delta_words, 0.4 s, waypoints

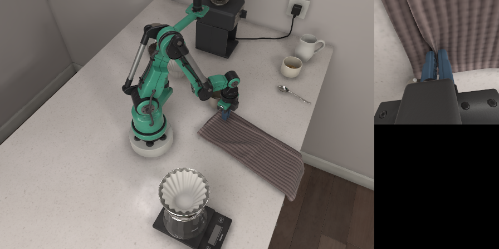R 134 818 649, 0 100 0, -64 0 -77, 4. Camera 841, 0 80 60, 100 0 0

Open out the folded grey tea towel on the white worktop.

R left 4 up 57 near 20 tipaway 1 close 4
